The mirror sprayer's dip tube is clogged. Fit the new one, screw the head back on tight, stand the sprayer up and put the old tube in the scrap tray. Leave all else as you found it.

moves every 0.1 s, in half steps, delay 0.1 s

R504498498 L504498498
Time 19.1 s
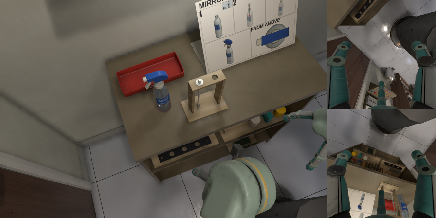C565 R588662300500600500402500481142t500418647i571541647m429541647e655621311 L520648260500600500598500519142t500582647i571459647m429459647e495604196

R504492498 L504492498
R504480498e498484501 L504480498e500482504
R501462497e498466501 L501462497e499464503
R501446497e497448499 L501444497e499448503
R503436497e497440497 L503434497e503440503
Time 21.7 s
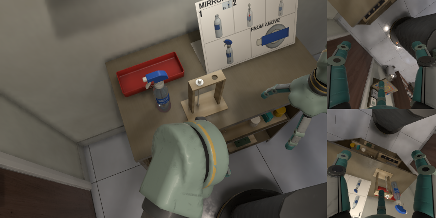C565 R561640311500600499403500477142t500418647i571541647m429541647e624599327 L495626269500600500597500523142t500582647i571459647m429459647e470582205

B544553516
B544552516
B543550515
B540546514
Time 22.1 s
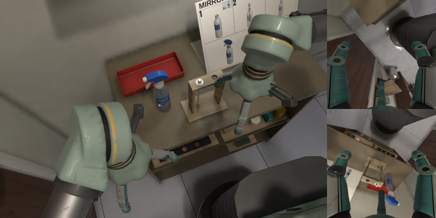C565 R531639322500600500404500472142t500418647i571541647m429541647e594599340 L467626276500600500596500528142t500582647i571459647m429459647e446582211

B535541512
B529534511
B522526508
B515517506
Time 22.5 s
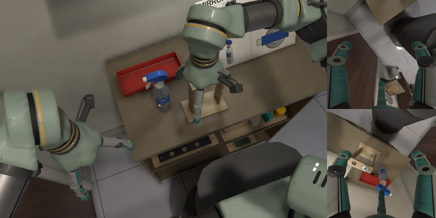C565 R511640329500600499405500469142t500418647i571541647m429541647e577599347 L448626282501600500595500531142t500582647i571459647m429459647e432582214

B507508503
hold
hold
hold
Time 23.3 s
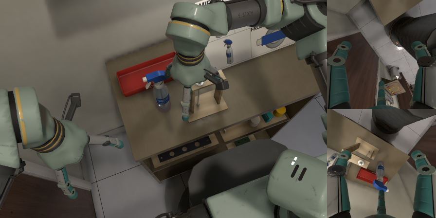C565 R505639330500600500405500468142t500418647i571541647m429541647e570599350 L443626282500600500595500532142t500582647i571459647m429459647e426582216

hold
L506496498
R504498498 L502500499
L495506504502502499500
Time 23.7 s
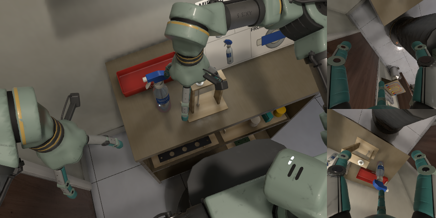C565 R505639330500600500405500468142t500418647i571541647m429541647e570599350 L443626282500600500595500532142t500582647i571459647m429459647e426582216

L487514510506504500500
L478526520510508498500e484520502
L470536528514512498500e478528500
L465548534517516499500e474536500
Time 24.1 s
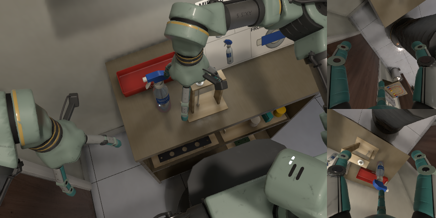C565 R505640330500600500405500468142t500418647i571541647m429541647e570599350 L440629285501600504596498529142t500582647i571459647m429459647e424585215

L461560540522518500500e468548501
L457572548525520498500e463558500
L459582556529522497500e459570500
L461590562533526497500e459576500
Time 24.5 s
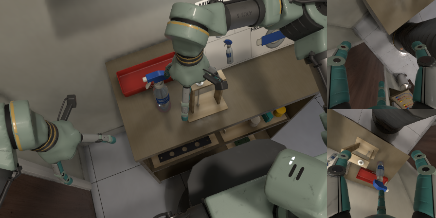C565 R505640330500600500405500468142t500418647i571541647m429541647e570599350 L433638292503599514598494520142t500582647i571459647m429459647e420592215

L469596565535528496500e459584500
L478600568538528497500e461592499
L491604567542528496500e463600500
L504606568545528494500e468606501
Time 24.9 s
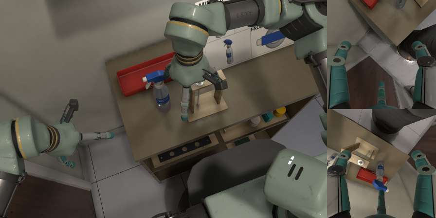C565 R505640330500600500405500468142t500418647i571541647m429541647e570599350 L427657305510593535599489500142t500582647i571459647m429459647e411610215

L520602568548530495500e472608501
L534596566550528494500e477610503
L547588561552528494500e484612502
L560578555553526491500e487614505
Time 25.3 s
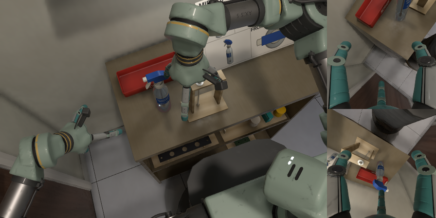C565 R505640330500600500405500468142t500418647i571541647m429541647e570599350 L429673316520582554598488482142t500582647i571459647m429459647e408623215

Re497500499 L568566549553524491500e495612504
L577552544552520489500e500610506
L579542534549516488500e506602508
L581530529547514489500e509598505
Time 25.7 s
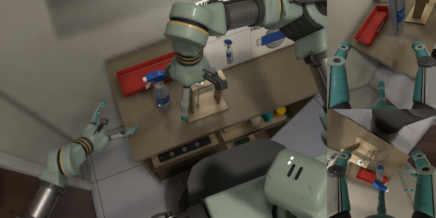C565 R505639330500600500405500468142t500418647i571541647m429541647e570599350 L440686327533561572593491464142t500582647i571459647m429459647e406642215

L578518521546512490500e513592505
L574508517541510489500e514582507
L567502509535508490500e516570506
L559498506531506491500e514560507
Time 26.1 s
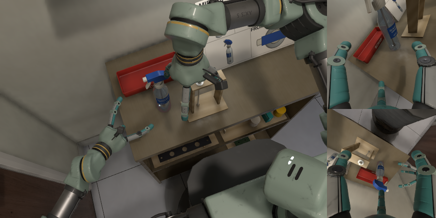C565 R505639330500600500405500468142t500418647i571541647m429541647e570599350 L453689331543537582589496455142t500582647i571459647m429459647e408657216

L551496503525504492500e513550505
L539494501521502493500e510538504
L528494499e509526505
L517494499508500499500e504514505
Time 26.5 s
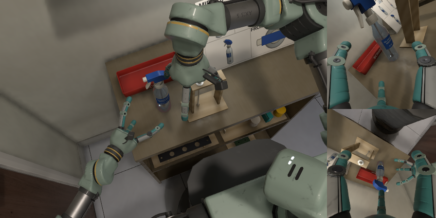C565 R505639330500600500405500468142t500418647i571541647m429541647e570599350 L462689333547519586588500452142t500582647i571459647m429459647e411667217

Le502508504
hold
L506496498
hold
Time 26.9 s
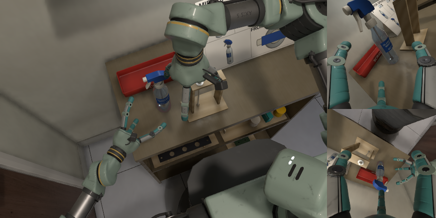C565 R505640330500600500405500468142t500418647i571541647m429541647e570599350 L464689333547517587588500452142t500582647i571459647m429459647e411668217

hold
R495500504500504500500t500508500i493496500m507496500 L508502503502500499500t500492500i493504500m507504500
R488502514500508500500t500512500i490494500m510494500 L512506508503500497500t500488500i490506500m511506500
R479506522500514500500t500511500i490494500m510494500 L516512517507500495500t500489500i490506500m510506500
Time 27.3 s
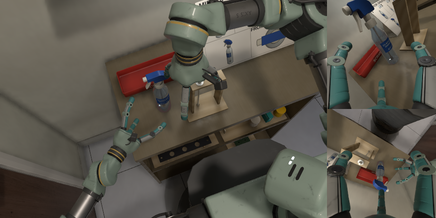C565 R504640331500600500405500470133t500425647i564537647m436537647e569599350 L464689333547516587588500452134t500575647i565463647m435463647e411669217

R473508529500518500500t500509499i491495499m509495499 L520514522510500494500t500491500i491505500m509505500e495506539
R467510535501522502500t500506500i491495500m509495500 L522518528513500495500t500494500i496502500m503502500e493508546
R464512539501524502500t500505500i491495500m509495500 L521518530513500495500t500495500i496502500m504502500e498516546
R461512542501526502500t500505500i491495500m509495500 L527520532512500493500t500503501i495503501m505503501e507534547
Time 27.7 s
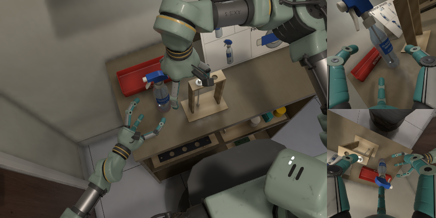C565 R498642337500600499402500482110t500435647i553531647m447531647e565600349 L467693338548509587588500452116t500565647i557467647m443467647e411671224

R459512543500526500500t500507500i496498500m504498500 L530516535512500493500t500491501i479512500m521512500e512542545
R458510544502526499500t500508500i496498500m504498500 L529512538510500494500t500499500i499500500m501500500e516546543
R456510545503526501500t500501500i499499500m501499500 L529508538509500496500t500487499i487508499m513508499
R458510544503526501500t500505500i487492499m513492499 L527504539t500503499i510494499m490494499
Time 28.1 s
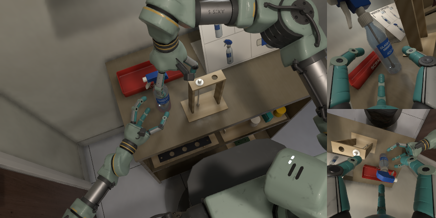C565 R491644344501600499400501496097t500442647i548528647m452528647e561601347 L471695344548502588588500452098t500561648i547472648m453472648e412677229

R459510543501526502500t500500499i499499500m501499500 L526504537
R462508540501524502500t500504500 L524502536
R466508534501522502500i505503500m495503500 L522502532
R474506526503518501500 L518500527
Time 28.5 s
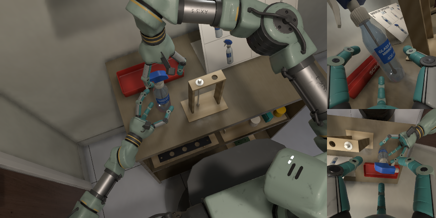C565 R484646352500600500401500511091t500444646i545526647m455526647e553603344 L474696351548500588588500452110t500563647i554468647m446468647e417685235

R482504520501514502500 L516498522
R492502512 L510496513i501500500
hold
R502498499
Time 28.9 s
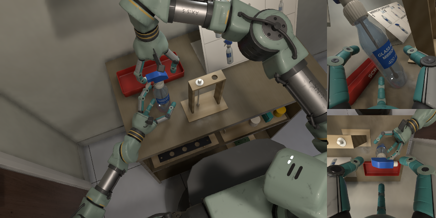C565 R480647355500600500402500518092t500446647i547527647m453527647e548604341 L476697354548500588588500452111t500564647i555468647m445468647e420691238

R504496498502500499500
hold
hold
hold
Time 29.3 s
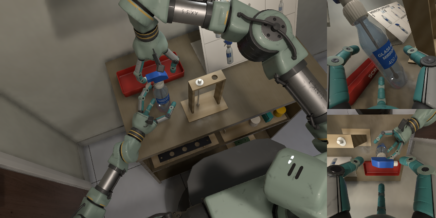C565 R480647355500600500402500518092t500446647i547527647m453527647e547604340 L476697354548500588588500452112t500564647i556468647m445468647e420691238

hold
R505498496
R507496495
hold
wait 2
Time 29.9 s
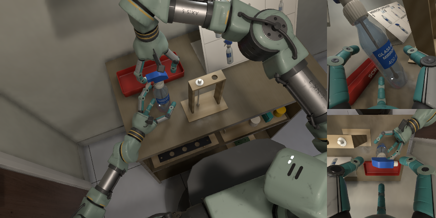C565 R480647355500600500402500518092t500446647i547527647m453527647e548604341 L476697354548500588588500452112t500564647i556468647m445468647e420691238

R504504498 L505496502t500497500i498501500m502502500
R504512500 L504496505t500495500i496502500m504502500
R504524500 L505496507m504502500
R502532499 L502496506i496502500m504502500
R501540497 Li496502500m504503500
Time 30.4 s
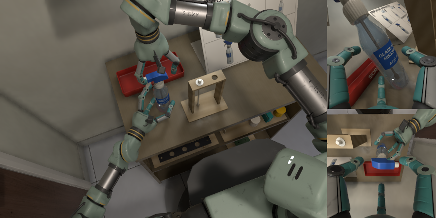C565 R480650356500600500402500518092t500446647i547527647m453527647e548606342 L476697355548500588588500452103t500559647i552470647m449470647e420691239

R503544497 Lt500499500i496502500m504503500
R504544498 Lt500498500i496502500m504503500
R506544498 L506496498t500497500i496502500m504502500
R504542498 Lt500496500i496503500m504502500
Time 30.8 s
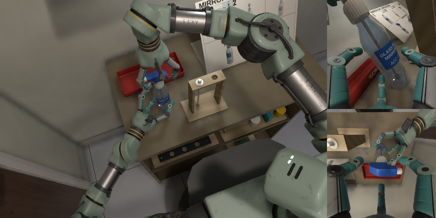C565 R480658355500600500402500519092t500446647i547527647m453527647e549611345 L476697356548500588588500452095t500557647i547472647m453473647e420690240

R504542498 Li496503500m504502500
R502540499 Lt500497500i496503500m504502500
R502538499 Lt500497500i496502500m504502500
R502530499 Lt500497500i496502500m504502500
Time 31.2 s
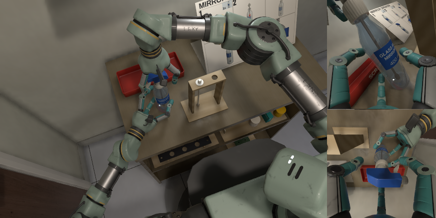C565 R480665356500600500402500518092t500446647i547527647m453527647e550615346 L476697356548500588588500452086t500554647i543475647m457475647e420690240

R504524498 Lt500496500i496502500m504503500
Lt500496500i496502500m504503500
R504506498498500501500 Lt500495500i496502500m504503500
Lt500495500i496502500m505502500
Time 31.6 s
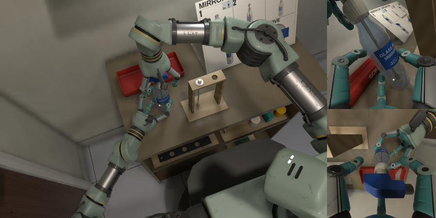C565 R480669356500600500402500518092t500446647i547527647m453527647e550619348 L476697356548500588588500452077t500549647i539477647m461478647e420690240

Lt500495500i496503500m505502500
R504496498 Lt500500499i496503500m500500499
Li496503500m499500500
Li496503500
Li495503500
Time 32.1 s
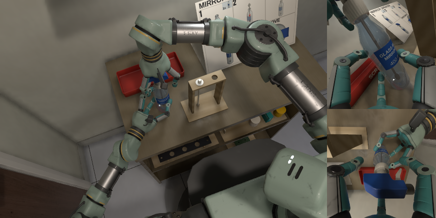C565 R480669356500600499402500518092t500446647i547527647m453527647e550619348 L476697356548500588588500452072t500549646i535479647m464479646e420690240

hold
Li495503500
Li495504500
R503498497t500505500i496498500m504498500 Lt500499500i495504499
Li494504499
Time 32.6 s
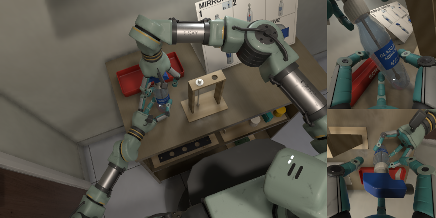C565 R480669356500600500402500518092t500446647i547527647m453527647e550619348 L476697356548500588588500452070t500549646i532480647m463478647e420690240

Rt500505500i496498500m504498500 Lt500487499i485510495m515509497
R503498497t500505500i496497500m504498500 Lt500474495i472518486m529517489
Rt500505500i496497500m504497500 Lt500464489i464523477m538522480
Rt500505500i496498500m504497500 Lt500464489i471523481m527520485
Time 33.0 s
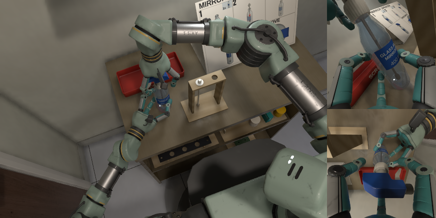C565 R480669356500600500402500518082t500452647i543525647m457525647e550619348 L476697356548500588588500452057t500548646i523482646m473482645e420690240

Rt500505500i496498500m504497500 Lt500459486i481525485m516521489
Rt500505500i496498500m504498500 Lt500462488i490526490m507522493
Rt500505500i496498500m505498500 Li492527490m506523493
Rt500505500i496498500m505498500 Li493528490m505523493
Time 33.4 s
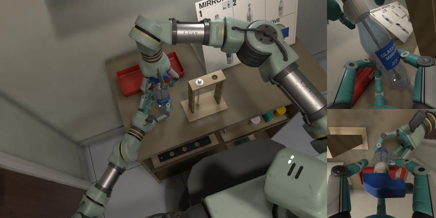C565 R480669356500600500402500518071t500458647i538522647m462522647e550619348 L476697356548500588588500452043t500548646i509483641m488483641e420690240

Rt500505500i496498500m504498500 Li494529489m504524492
Rt500506500i496497500m504497500
Rt500506500i496497500m504497500 Li496530490m503524493
Rt500506500i496497500m504497500 Li497530489m502524493
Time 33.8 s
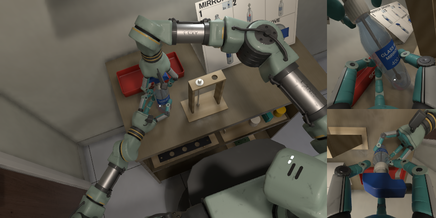C565 R480669355500600500402500518058t500465647i533519647m467519647e550619348 L476697356548500588588500452043t500548646i509484642m487484641e420690240

Rt500506500i495498500m505498500 Li498531490m500525494
Rt500501500i495498500m505498500
Rt500499500i495498500m505498500 Lt500461487i500531490m499525494
Ri496497500m504497500 Lm498526493
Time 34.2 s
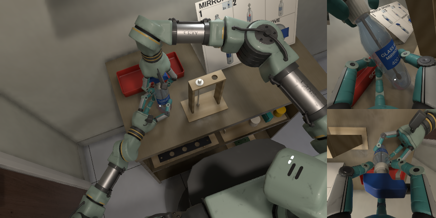C565 R480669355500600500402500519048t500470647i529517647m472516647e550619348 L476697356548500588588500452043t500549646i509484642m486484642e420690240

Ri496497500m504497500 Li501530491m498527493
Ri496497500m504497500
Ri496498500m504498500
Ri495498500m504498500
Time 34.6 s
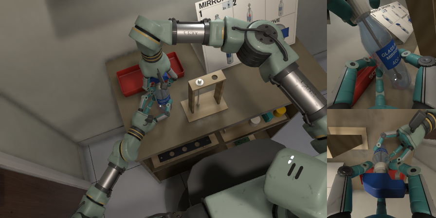C565 R480669356500600500402500519041t500468647i523513647m477513647e550619348 L476697356548500588588500452043t500550646i510485642m486485642e420690240

Ri495498500m504498500
Ri495497500m504497500
Ri500500499m504497500 Li501529492m498525494
Rt500502499i498499499m501499499
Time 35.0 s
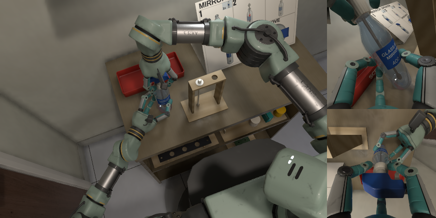C565 R480669355500600500402500518036t500467647i520512647m481510647e550619348 L476697356548500588588500452042t500550646i510485642m486486642e420691240

Rt500514495i484491492m515492492
Rt500523491i473485484m525486484
Rt500522491i472484483m527485483
Rt500521491i471483480m530483479
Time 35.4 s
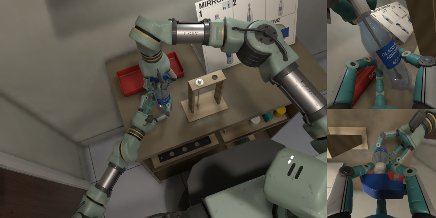C565 R480670356499600500402499519028t500474645i517511646m483510646e550619348 L476697356548500588588500452042t500550646i510486642m486486642e420691240

Rt500523489i468481476m532481475
Rt500525488i466480473m535480472
R506494498 Lm497525495
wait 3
R504494498499488498500
R505492496501476497500
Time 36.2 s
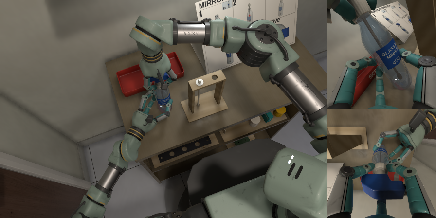C565 R480670356499600500402499517027t500474645i517511646m483510646e550619348 L476697356548500588588499452042t500551646i510486643m486486642e420691239

R505494496502458499500
R505494496500446500500
R504494498500438500500
R504494498499436498500i466480473m535481471
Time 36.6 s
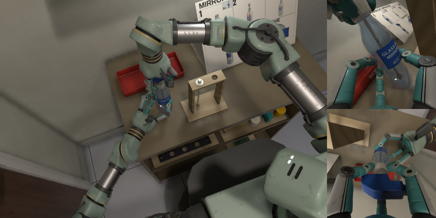C565 R480669355499600500401499489027t500474645i517511646m483510646e551618348 L476697356548500588588499452042t500551646i510486643m486486643e420691240

R504496498501434497500t500522489i468482476m533482474
R503496497501436497500t500523489i467481475m534482473
R504494498502446499500t500524488i466480473m535481471
R506494498500458500500
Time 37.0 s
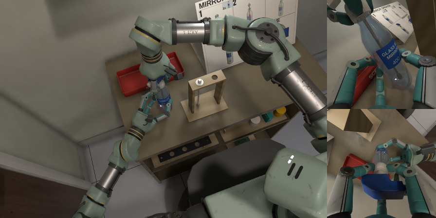C565 R480670355499600500412499453027t500475645i517511646m484511646e550617347 L476697356548500588588499452042t500551646i510486643m486486643e420691240

R506496500500476500500
hold
hold
hold
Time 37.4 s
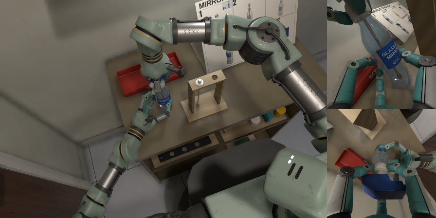C565 R480670355499600499417499444027t500475645i517511646m484511646e551616347 L476697356548500588588499452042t500551646i510486643m486486643e420691240

R504494498502480499500
R504494498502458499500
R504494498502430499500
R506494498502408499500
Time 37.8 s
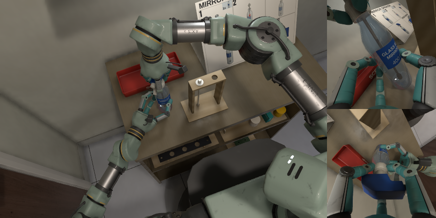C565 R480670355499600499430499428027t500475645i517511646m484511646e551616347 L476697356548500588588499452042t500551646i510486643m486486643e420691240

R506494500502394499500e493494494
R506492500502390499500
R504492500502388499500t500524489i465481473m536481471
R503492501503388501500
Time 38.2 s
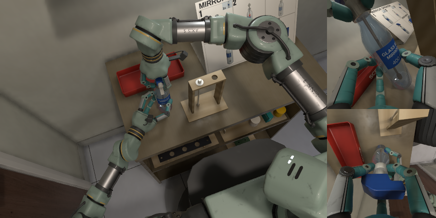C565 R480669355500600498487498401027t500475645i517511646m484511646e551614347 L476697356548500588588499452042t500551646i510486643m486486643e420691240

R503494501503388501500
R504494500503388501500
R504494500503388501500
R504494498503386503500
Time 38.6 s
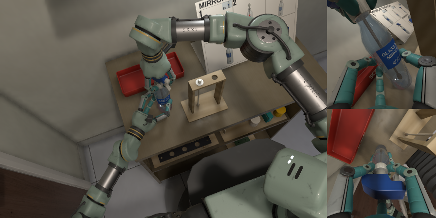C565 R480669355500600498544498410027t500475645i516512646m484511646e550613346 L476697356548500588588499452042t500551646i510486643m486486643e420691240

R502494499503386503500
R502494499503390503500
R503494501503406503500
R502494499502428504500
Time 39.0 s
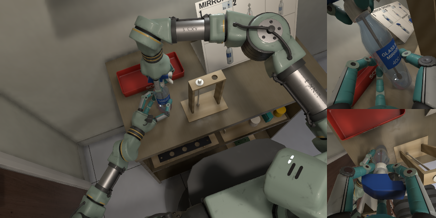C565 R481669355501600499593499463027t500475645i516512646m484511646e551610345 L476697356548500588588500452042t500551646i510486643m486486643e420691240

R502494499501456502500
hold
hold
hold
